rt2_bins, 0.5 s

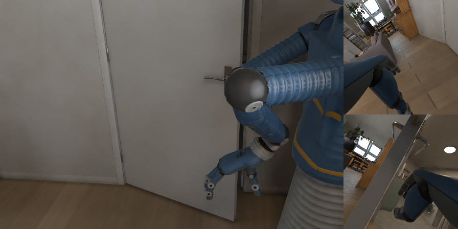R 475 -603 767, 65 -18 -73, 67 -30 67, 53, tips 27 36 198, 37 114 200, 7 114 200, -22 115 194. L 448 202 799, 0 0 -100, -100 0 0, 154, tips 26 17 196, 37 -167 198, 7 -168 200, -22 -169 194. Camera 478 1333 1701, 16 -88 -45, -99 -15 -5

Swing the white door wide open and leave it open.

0 143 127 122 131 128 148 167 128 128 128 128 128 128 128 128 128 128 128 128 128 128 128 128 128 128 0 128 128 128 128 128 128 128 128 128 128 128 128
